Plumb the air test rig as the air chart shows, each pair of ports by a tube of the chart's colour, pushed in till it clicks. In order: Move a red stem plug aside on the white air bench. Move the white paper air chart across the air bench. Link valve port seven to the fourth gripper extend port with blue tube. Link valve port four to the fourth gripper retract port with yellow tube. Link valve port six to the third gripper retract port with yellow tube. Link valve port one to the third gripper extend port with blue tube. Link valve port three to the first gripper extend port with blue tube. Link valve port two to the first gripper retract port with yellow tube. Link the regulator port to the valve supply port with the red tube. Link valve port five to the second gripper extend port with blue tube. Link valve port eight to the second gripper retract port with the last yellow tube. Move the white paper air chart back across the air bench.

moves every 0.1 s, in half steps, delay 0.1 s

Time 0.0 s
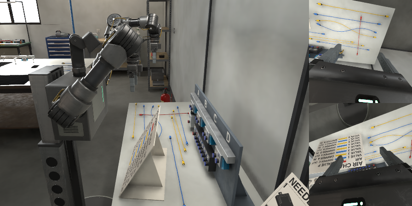C522 R472596537500600500505500600110e472528474 L500584653500600500505500600110e437521642

hold
R500498500 L500498500
R500490500e500490500 L500490500e500490500
R500480500e500480500 L498480499e500480500
R499470497e503470499 L498470499e499470502
R499462497e503462499 L498462499e499462502
R498454499e500454500 L501452498e501454498
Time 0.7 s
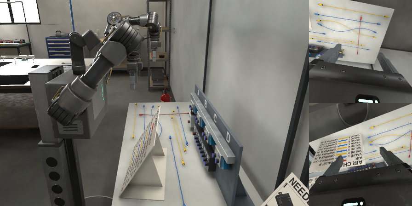C522 R472591536500600500505500600110e472523474 L499580653500600500505500600110e437515642

R500446500e496448501 L501444498e503448492
R500442500e491446501 L500440500e503448491
R500446500e496450501 L500446500e502450494
R500452500e500452500 L500452500e500454500
R500456500e502454501 L500456500e499454502
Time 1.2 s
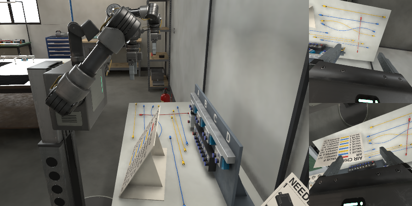C522 R472578536500600500505500600110e471510474 L500566653500600500505500600110e438503641

R500454500e500454500 L500456500e499454502
R500452500e500454500 L500452500e500452500
R500452500e498452499 L498452499e500454500
R500454500e500454500 L499454497e500454500
R498452499e500454500 L501454498e500454500
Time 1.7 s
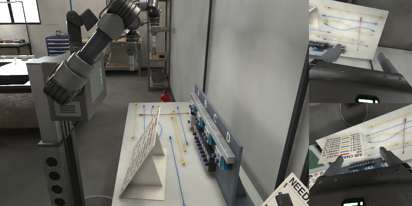C522 R472566537500600500505500600110e471499474 L499555653500600500505500600110e438491641

R498454499e503456499 L500454500e500454500
R501456498e500454500 L500454500e500456500
R501458498e500456500 L500456500e500456500
R500454500e500454500 L500454500e500454500
R500454500e500454500 L500454500e500454500
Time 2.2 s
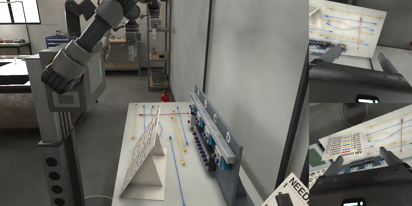C522 R472555536500600500505500600110e471488474 L500543653500600500505500600110e438480641

R500452500e500454500 L500452500e500454500
R500454500e500456500 L500454500e500456500
R500456500e502456501 L500458500e499456502
R500458500e502456501 L501458498e499456502
R498456499e500454500 L498454499e500454500
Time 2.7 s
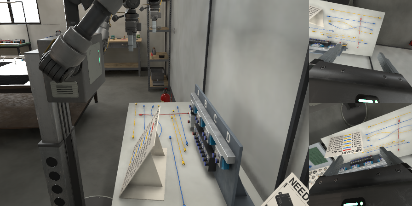C522 R472544537500600500505500600110e471476474 L500532653500600500505500600110e438469641

R498454499e500454500 L498452499e500454500
R499454497e500454500 L498454499e500454500
R501456498e503456499 L501458498e499456502
R500464500e506460500 L500464500e497458508
R500476500e508470501 L500474500e498468512
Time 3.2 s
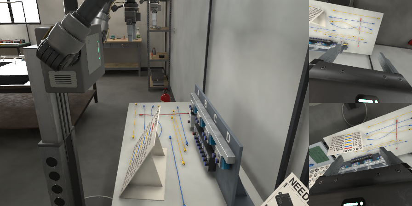C522 R472533536500600500505500600110e471465474 L499521653500600500505500600110e437458642

R500486500e504482499 L500484500e497482508
hold
hold
hold
hold
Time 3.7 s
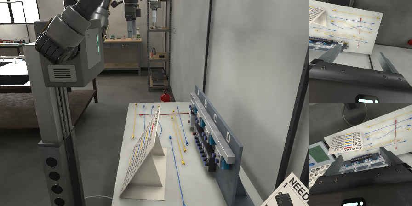C522 R472530537500600500505500600110e472463474 L500519653500600500505500600110e437455643

E494501
R500498500 E474506
E446512
E425517
E425517
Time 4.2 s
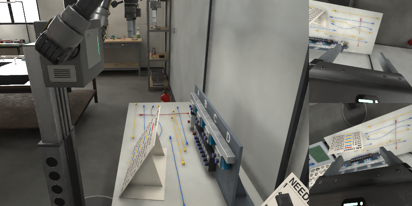C522 R472530537500600500505500600110e472463474 L500519653500600500505500600110e437455643

E446513
hold
hold
hold
hold
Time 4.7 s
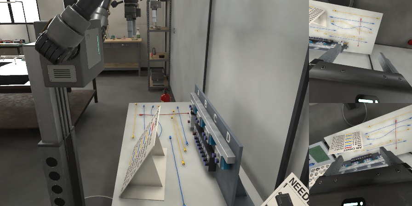C522 R472530537500600500505500600110e472463474 L500519653500600500505500600110e437455643

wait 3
L502502500500502500500
L504510500498510500500
L510522502496520498500
L516536501494532496500
L524550499490544492500
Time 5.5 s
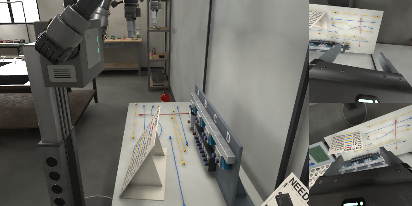C522 R472530536500600500505500600110e472463474 L501523653501600498517502598110e438457645

L530562495488554491500
L535574488483564487500
L539580480483572479500e503564570
L542586466479580471500e500578578
L544586454478584463500e498588580
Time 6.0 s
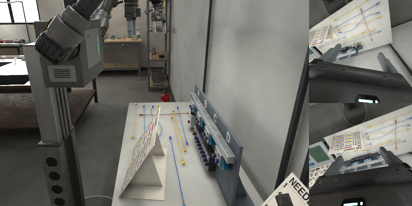C522 R472530536500600500505500600110e472463474 L510541649509598481568508573110e439471660

L543584444476582455500e494596576
L543580442476576449500e488608577
L538584452475558447500
L531598477478534453500
L522622503478504465500
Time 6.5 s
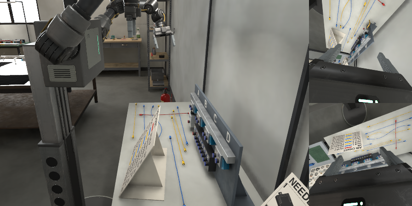C522 R472530536500600500505500600110e472463474 L520563638527584454595483526110e436497678

L513644519479482475500e460648552
L503662522477470485500e454652542
L495666512479466489500e453654528
L486666499482464493500e453656514
L481662483482462495500e450654502
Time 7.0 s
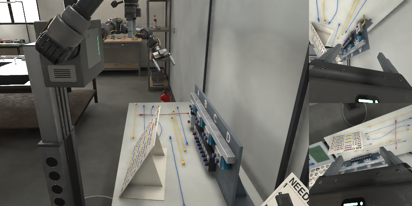C522 R472530537500600500505500600110e472463474 L521601641549570449584477548110e426533687

L477656469484462497500e453652488
L470646459484462501500e453638478
L466634450486464503500e455624470
L459626444486466507500e456616464
L459610440486470509500e460606458
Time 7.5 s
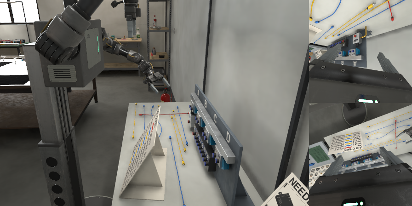C522 R472530537500600500505500600110e472463474 L513636631563564457565485574110e415567681

L461594438488474509500e464592456
L463580438490476508500e468580457
L465568442492480508500e472568459
L470552449492484508500e478554465
L474540457494486508500e483540471
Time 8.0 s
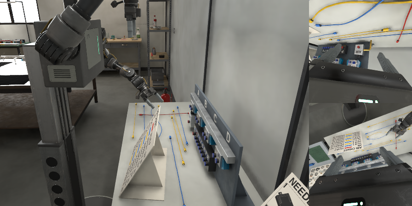C522 R472530537500600500505500600110e472463474 L505655616566566464551496586110e408586671

L480530467494490506500
L487518479
L496508490
L498502496500498500500
L500500500
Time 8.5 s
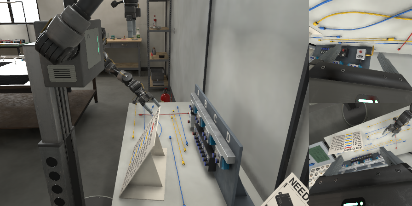C522 R472530537500600500505500600110e472463474 L502659612566567465547500588110e406590667

hold
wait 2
R502500500500502500500
R504502504502504500500
R508506508506508500500
R513510511508514498500
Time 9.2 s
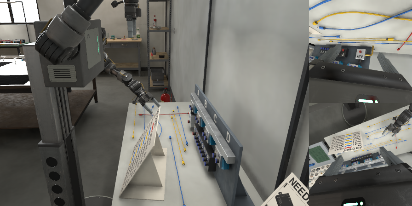C522 R473531537500600501506499600110e473464474 L502659612566567466546500589110e406590667

R517512513510520498500
R519516517512524499500
R523518523516528499500
R527520527518534501500
R529520531522538503500
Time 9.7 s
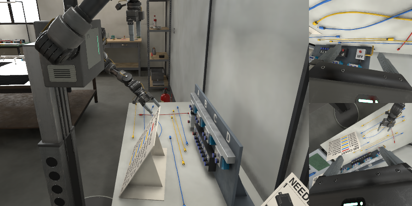C522 R478534542502599511526489596110e479470472 L502659612566567466546500589110e406590667

R532520535524542505500e531534480
R534522538528548507500e531538479
R534522540530554509500
R534522544535558514500
R536518546537562518500
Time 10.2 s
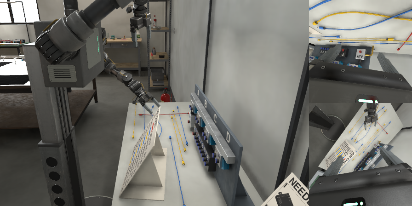C522 R486540551505595531562472573110e487481467 L502659612566567466546500589110e406590668

R538518546539566524500e539562476
R538516548541570530500e537564474
R538514546546572536500e535570472
R540512544548574542500e533578470
R544510538550576548500e531582471
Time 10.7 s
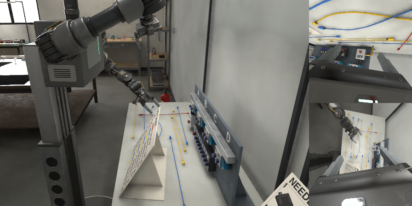C522 R495544563510581558596477515110e496497461 L502659612566567466546500589110e406590667

R548506534551578554500e529588473
R549504528553580562500e525590473
R551504522555578565500e519588471
R555506513557576567500e515590469
R556508505559576571500e511592473
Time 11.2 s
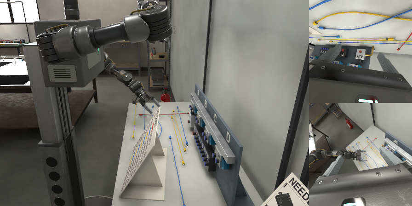C522 R507545570523557579581534452110e502518455 L502659612566567466546500589110e406590667

R558510493560574575500e505594474
R557514485562572575500e503590474
R557518477564570575500e497588474
R557524469564566575500e493584472
R556528461566564573500e489586473
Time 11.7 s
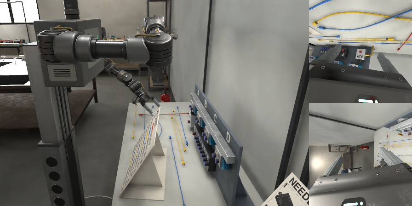C522 R522549567545535582506591458110e502540449 L502659612566567466546500589110e406590667

R552534455563562571500e485582479
R548540450563560569500e481580481
R543542446563558565500e479574481
R537546442561558559500e477572483
R531546442557554553500e479560483
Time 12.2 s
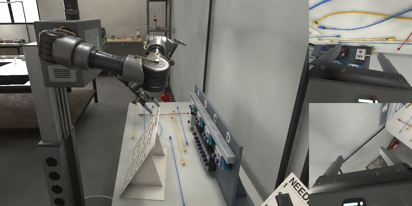C522 R534558556567526569445580523110e497559443 L502659612566567466546500589110e406590668

R525548443554550549500e477556483
R521550443550548546500e477554487
R516548447546544540500e477550487
R512544449542540534500e477542487
R508540454537536528500e479536487
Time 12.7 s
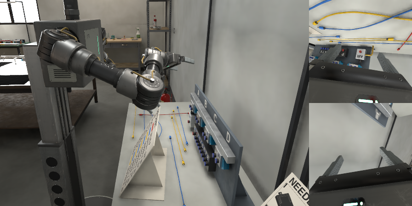C522 R540570542581530550442534574110e491572440 L502659612566567466546500589110e406590667

R506536460533532524500e482530491
R502532466527528521500e486524495
R501526472521522517500
R501520478515518511500
R499514486510512508500
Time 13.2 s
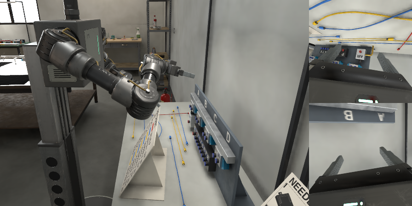C522 R541578533586535538458504591110e487579438 L502659612566567466546500589110e406590667

R500506490
R500502496
hold
R500500500500500500500
hold
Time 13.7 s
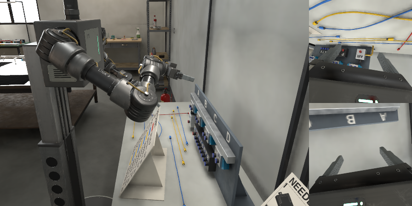C522 R541580531586536536462500592110e487579438 L502659612566567466546500589110e406590667

L500500500500502500460
L498500500502510500460
L496500500504520500460
L494502500504530500460
L494502502504536500460
L492502506506538498460
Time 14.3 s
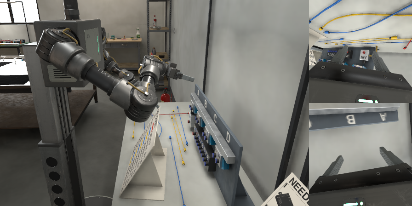C522 R541579531586536536462500592110e487579438 L501660612559567456562498579058e410586671

L490502506506540498465
L486504511506540498500
L487504515506540500500
L483504517506540500500
L483504521506540500500
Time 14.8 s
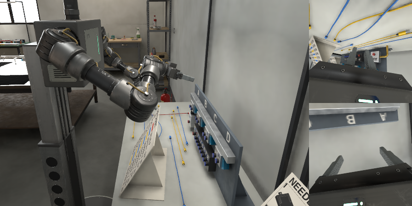C522 R541579531586536536462500592110e487579438 L498661615543569442584493553023e418580675

L479506527506540498500
L478506533504540498500
L474508537504540500500
L470508541506540500500
R500500500 L468512544506540500500
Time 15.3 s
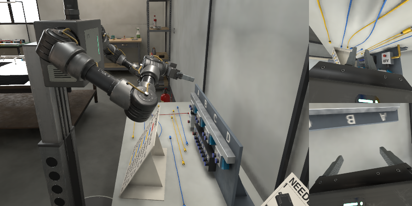C522 R541579531586536536462500592110e487579438 L492663623522571434597490522023e426575676

L466512546506542500500
L468512544506542500500
L470512539506540498500
L472512535506540498500
L474512533508540500500
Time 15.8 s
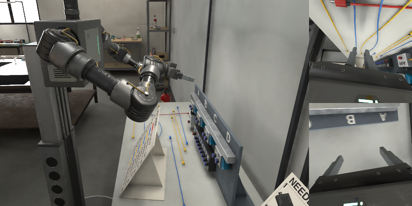C522 R541580531586536536462500592110e487579438 L484666634500574433598488487023e436573675

L475512529508540500500
L477514525508540500500
L481514523508540500500
L483512521508540500500
L485510517508540498500e549494486
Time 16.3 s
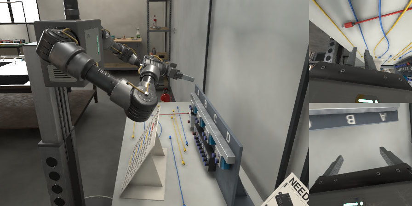C522 R541580531586536536462500592110e487579438 L479669640479578442588489454023e447574671

L485510517508540498500e549486488
L487510517506540498500e553484485
L489510517506540500500e547488480
Re504494500 L491510514508540500500e545490480
L491510512508540500500e539492480
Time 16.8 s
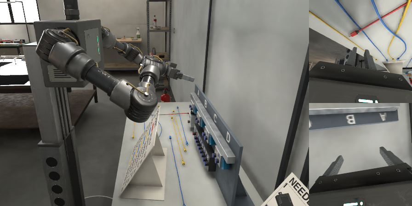C522 R541580531586536536462500592110e487579438 L476671644463582456567491426023e459571667

L491510512508540498500e533496482
L492510510506540498500e531496480
Re498502500 L492510510506540498500e531492480
L494510510508540498500
L494510510508540500500
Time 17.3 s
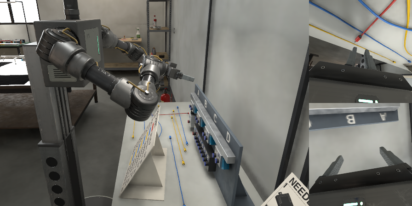C522 R541580531586536536462500592110e487579438 L474674647452584475538495408023e466569663

L496510508506540500500
L496508506506536500500
L498508506506534498500
L498506504506526498500
L498504502504518500500
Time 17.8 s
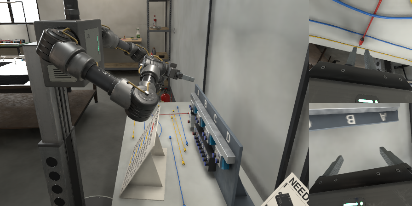C522 R541580531586536536462500592110e487578437 L473676649449586495509499400023e471570659

L498502502502510500500
hold
hold
hold
hold
L498514498500502500500
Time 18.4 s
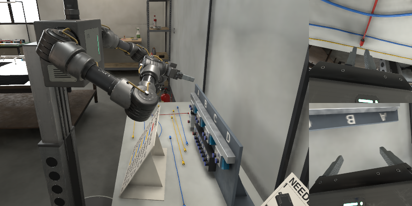C522 R541580531586536536462500592110e487578437 L473676649448586498504500400023e471570658

L498528498
L498536498
L500534500
L500528500
L498522500
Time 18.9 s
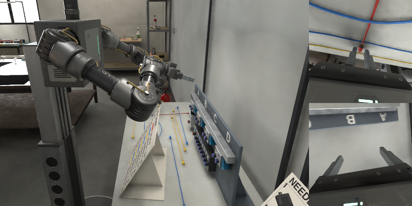C522 R541580531586536536462500592110e487578437 L473684649448585498503500400023e472576654

hold
hold
hold
L500500500500502500476
hold
hold
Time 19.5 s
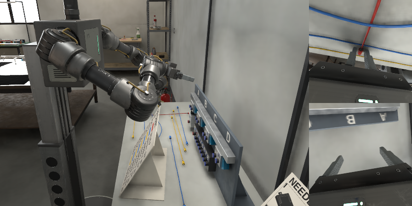C522 R541580531586536536462500592110e487578437 L473685649448586499503500400023e473577653

hold
hold
hold
hold
hold
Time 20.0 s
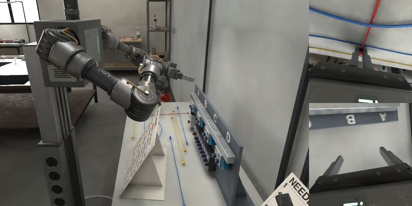C522 R541580531586536536462500592110e487578437 L473685649448586499502500400011e473577653

L500488500
L498478500
L486478499500496500500
L470484495500492500500
L449484490500486500500
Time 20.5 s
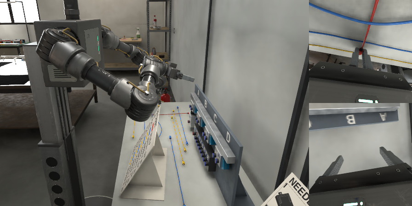C522 R541580531586536536462500592110e487578437 L471682649448586498504500400011e470574657

L437482481500480500500
L428486467498472500500
L432490453498468500500
L445494441498466500500
L463496434500464500500
